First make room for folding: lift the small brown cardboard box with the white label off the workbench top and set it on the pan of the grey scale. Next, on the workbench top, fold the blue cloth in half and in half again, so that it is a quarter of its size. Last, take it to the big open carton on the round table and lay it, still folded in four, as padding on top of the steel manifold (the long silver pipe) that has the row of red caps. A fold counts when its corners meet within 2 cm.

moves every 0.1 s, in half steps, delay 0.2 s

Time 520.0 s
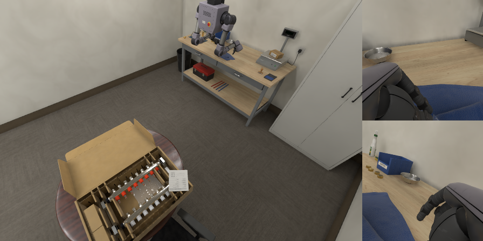C549 R696761802484590541546470583028t514517624i523576626m505544574r489540566l473538560e623724724 L648761845536583458423502436000t514461626i521450626m505455563r488457556l472460551e555720792

R532502494494528522500 L490536498
R532502494494530522500 L492538496
R534502494494530522500 L490538498
R532502496494528520500 L490536498
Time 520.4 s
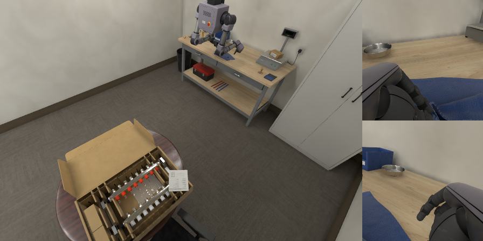C549 R702762801478588542565482573028t514517624i523576626m505544574r489540566l473538560e626724726 L647768844536584459423502436000t514461626i521450626m505455563r488457556l472460551e553720792

R534502496492528520500 L492536498
R532502496492530522500 L492536498
R532500494494528522500 L492536498
R520500496496518514500 L492524498
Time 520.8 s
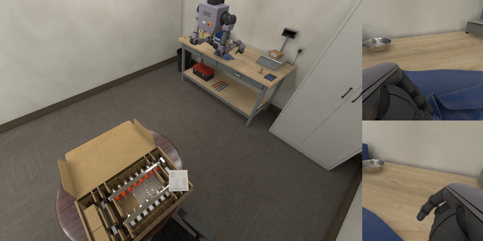C549 R709762800473586543581496558028t514517624i523576626m505544574r489540566l473538560e630724728 L645776844536584459423502436000t514461626i521450626m505455563r488457556l472460551e551720793

R508500498
hold
hold
L500498502
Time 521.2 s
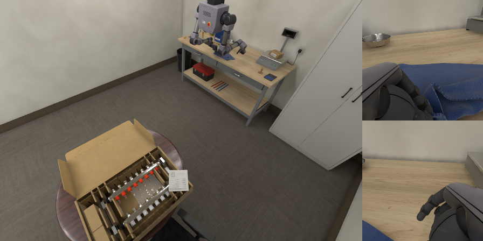C549 R713762799470584545588507547028t514517624i523576626m505544574r489540566l473538560e633724729 L643781843537583459423502436000t514461626i521450626m505455563r488457556l472460551e550720794

L500496502t501492497i499506498m500500502r500501502l500500501
R500500500 L498494504t501508499i501489501m500501507r500501505l500501504
L498490504t501520499i502476501m500500508r500503509l501502508
L494486506t501522499i502476499m500500506r500502508
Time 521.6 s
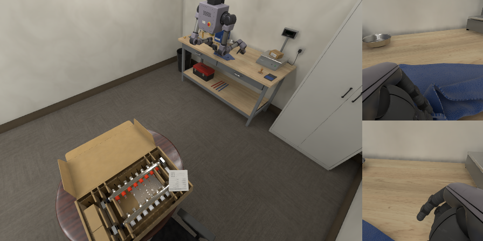C549 R713762799470584545588507547028t514517624i523576626m505544574r489540566l473538560e633724729 L643781844536584459423502436000t514462625i521449626m505455564r488458557l472460552e550720794

L492476508i502482499m500500505
L488454516t500507500i501493499m500501504r500500502
L486436524498500502500i500498500
L500434538
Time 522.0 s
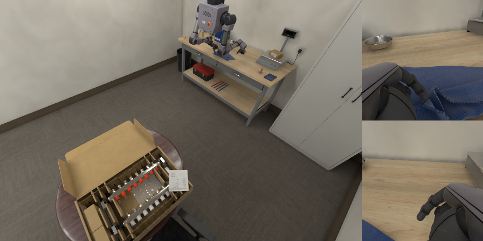C549 R713762799470584545588507547028t514517624i523576626m505544574r489540566l473538560e633724729 L642777845536584459423502436027t515483624i523425625m505456572r489460565l473462559e549720795

L521444550498502502500
L543464558498502504500
L557482561496502506500
L563494561496502506500
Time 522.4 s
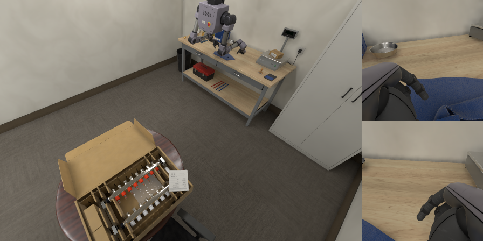C549 R713762799470584545588506547028t514517624i523576626m505544574r489540566l473538560e633724729 L643764853535584458423500437028t515484625i523424625m505457574r489460566l473462559e546720803

L563496561496502506500
L563496561496504506500
L561496555
L538496538500502504500
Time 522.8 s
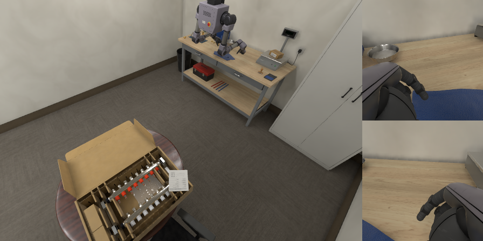C549 R713762799470584545588506547028t514517624i523576626m505544574r489540566l473538560e633724729 L656763866530584455422495438028t515484625i523424625m505457574r489460566l473462559e559724817

L514498514500500502500
hold
hold
hold
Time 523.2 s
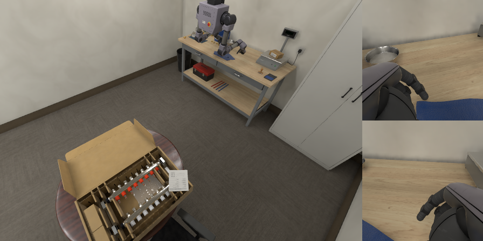C549 R713762799470584545588506547028t514517624i523576626m505544574r489540566l473538560e633724729 L663762872528584453421493439028t515484625i523424625m505457574r489460566l473462559e569724825

hold
R490526522502504506500t501501500i500499500 L530526518500506502500t500497500i500501500
R483554546506506510500 L562552535498514504500t500492499i499506499m500500499r500500499l500500499
R481568560508506512500 L583562547498518504500t500497500i500501500m500499500r500500501l500500501
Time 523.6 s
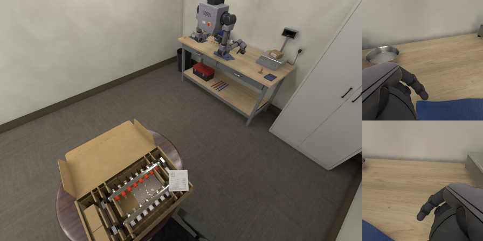C549 R713762799470584545588507547028t514517624i523576626m505544574r489540566l473538560e633724729 L663763872528584453421493439028t515484625i523424625m505457574r489460566l473462559e569724825

R483568554506506512500 L577562543500516504500t500501500m500500501
R482576540504506510500 L560576531500514504500m500500501r500500501l500500501
R488578526504504506500 L544582523500510504500
R494562512 L522568514
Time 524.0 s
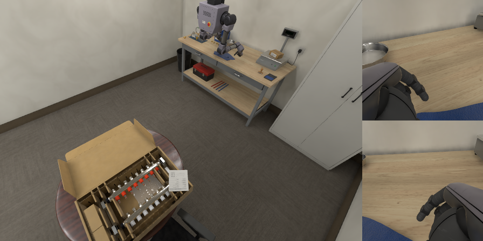C549 R709776810464579550589513544026t515518624i523575626m505544574r489540566l473538560e633724737 L678776880520584449415489449024t515480625i523426625m505456575r489460567l473462560e587720836

R498540502 L508542504
R500526500 L500528500
R500520500 L500520500
R502512500 L500514500
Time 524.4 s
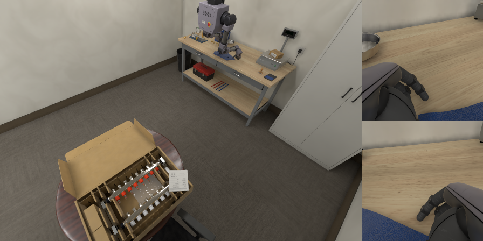C549 R707788813464578552589514543026t515518624i523575626m505544574r489540566l473538560e635723739 L682788882517584448413488452026t515482625i523425625m505456575r489460567l473462560e600714843

R500510498 L500508500
L498506500
hold
Ri500501500
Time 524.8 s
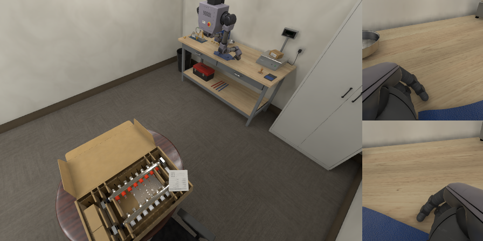C549 R708790813464577552590513543026t515518624i523574626m505544574r489540566l473538560e637723739 L682790883518584449413488452026t515482625i523426625m505456575r489460567l473462560e601714844

hold
Rt500501500i500498500 Lt500497500i500500501
R496506496496500504500t500505500i500495500 L494506498498500504500t500494500i500503501
R492508496 L492508496498502506500t500494500i500504501
R490510494494500506500t500505500i500495500 L490508494498502508500t500494500i500506500
R486510492t500504500i500494500 L486510492498500508500t500495500i500507500
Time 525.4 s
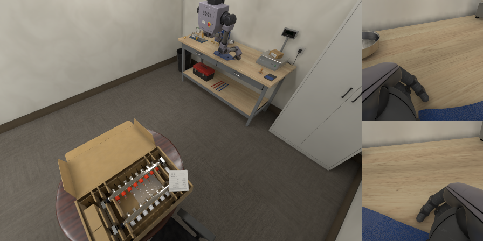C549 R708790813464578552589514543023t515520624i523572626m505544574r489540566l473538560e637723739 L682790883517584448413488452022t515479625i523428626m505456575r489460567l473462560e601713844

R484510492494498506500t499504500 L484510490t499495500i499508499
R482510490494498506500t499504500i499493499 L484510488496500506500t499495500i499508499
R482510492494500508500t500504500i500493499 L484510490496500508500t500495499i499508499
R484510492t500504500i499493500 L486508492496500508500t500495500
